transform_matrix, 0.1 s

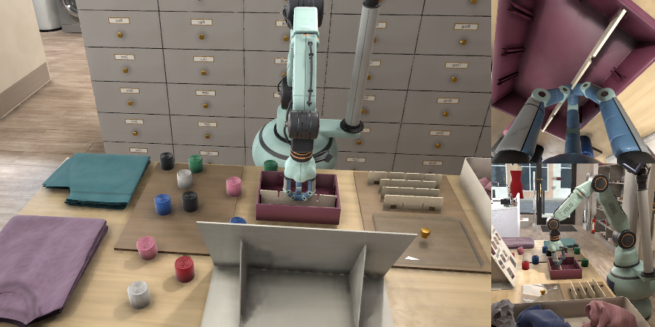R 373 15 54, -13 0 -99, 99 1 -13, 0, tips 0 -5 145, 5 2 144, -4 2 145. Base. Camera 1454 -8 822, -85 -10 -52, -12 99 -1
matrix: -0.014 0.991 -0.135 0.373 1.000 0.014 -0.002 0.015 0.000 -0.135 -0.991 0.054; gripper: 0.000; thumb: 0.000 -0.005 0.145; index: 0.005 0.002 0.144; middle: -0.004 0.002 0.145
base: 0.000 0.000 0.000

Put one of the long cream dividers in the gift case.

matrix: -0.015 0.991 -0.134 0.373 1.000 0.015 -0.003 0.015 -0.001 -0.134 -0.991 0.049; gripper: 0.035; thumb: 0.000 0.020 0.126; index: -0.023 -0.013 0.118; middle: 0.025 -0.015 0.116
